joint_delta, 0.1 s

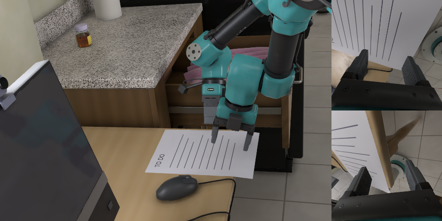R joints 5 62 68 11 57 -21, 727 -231 771, -9 49 -87, 15 -85 -50, 72. L joints -29 58 106 -63 31 7, 622 -78 812, 24 6 -97, -95 -17 -25, 72. Camera 273 873 1452, 43 -77 -47, -90 -42 -13

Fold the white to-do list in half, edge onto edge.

R500500501500499500500 L478494561292511727500
